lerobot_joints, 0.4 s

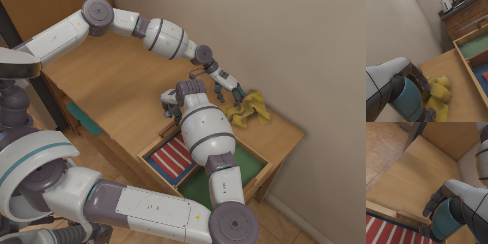R joints 112 63 -84 125 96 -60 -22, 578 -154 168, 5 -9 -100, 18 98 -8, 19, tips 21 39 153, 29 78 154, 6 78 155. L joints 126 5 -127 63 -10 23 113, 867 -214 69, 6 -23 -97, -29 93 -24, 47, tips 21 -25 153, 30 -91 155, 6 -92 154. Torso joints 413. Base. Camera 104 -692 1114, 41 42 -81, 71 -71 -1
{"right_j1.pos": 112.2, "right_j2.pos": 63.1, "right_j3.pos": -83.9, "right_j4.pos": 124.6, "right_j5.pos": 95.7, "right_j6.pos": -59.9, "right_j7.pos": -22.0, "right_grip.pos": 16, "right_thumb_x.pos": 21.3, "right_thumb_y.pos": 38.7, "right_thumb_z.pos": 153.1, "right_index_x.pos": 29.5, "right_index_y.pos": 77.7, "right_index_z.pos": 154.5, "right_middle_x.pos": 5.9, "right_middle_y.pos": 77.6, "right_middle_z.pos": 154.6, "left_j1.pos": 126.2, "left_j2.pos": 5.5, "left_j3.pos": -127.0, "left_j4.pos": 63.2, "left_j5.pos": -10.2, "left_j6.pos": 22.9, "left_j7.pos": 112.6, "left_grip.pos": 39, "left_thumb_x.pos": 21.4, "left_thumb_y.pos": -24.7, "left_thumb_z.pos": 153.1, "left_index_x.pos": 29.9, "left_index_y.pos": -91.5, "left_index_z.pos": 154.7, "left_middle_x.pos": 5.6, "left_middle_y.pos": -91.7, "left_middle_z.pos": 154.3, "t1.pos": 412.9, "forward.pos": 0.0, "left.pos": 0.0, "turn_left.pos": 0.0}

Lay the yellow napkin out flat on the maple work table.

{"right_j1.pos": 111.5, "right_j2.pos": 65.1, "right_j3.pos": -82.2, "right_j4.pos": 123.8, "right_j5.pos": 99.6, "right_j6.pos": -57.9, "right_j7.pos": -21.0, "right_grip.pos": 16, "right_thumb_x.pos": 21.5, "right_thumb_y.pos": 38.0, "right_thumb_z.pos": 153.3, "right_index_x.pos": 29.5, "right_index_y.pos": 77.9, "right_index_z.pos": 154.5, "right_middle_x.pos": 5.4, "right_middle_y.pos": 77.6, "right_middle_z.pos": 154.7, "left_j1.pos": 124.0, "left_j2.pos": 4.6, "left_j3.pos": -127.0, "left_j4.pos": 61.8, "left_j5.pos": -10.5, "left_j6.pos": 21.3, "left_j7.pos": 111.6, "left_grip.pos": 39, "left_thumb_x.pos": 21.5, "left_thumb_y.pos": -24.4, "left_thumb_z.pos": 153.2, "left_index_x.pos": 29.9, "left_index_y.pos": -91.6, "left_index_z.pos": 154.7, "left_middle_x.pos": 5.6, "left_middle_y.pos": -91.8, "left_middle_z.pos": 154.3, "t1.pos": 412.9, "forward.pos": -0.1, "left.pos": 0.0, "turn_left.pos": 0.0}
